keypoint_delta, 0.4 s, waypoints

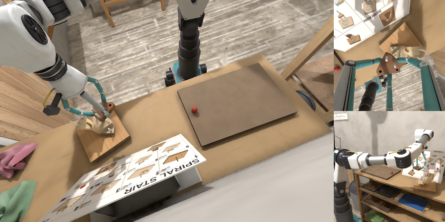R -270 439 223, 1 100 1, -80 0 60, 50, tips 0 -32 198, 27 16 199, -27 16 199. Base. Camera 621, -9 90 43, 100 10 0

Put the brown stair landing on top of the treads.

R444502502488499508515499493t500517496i476484492m525485492 B500500500
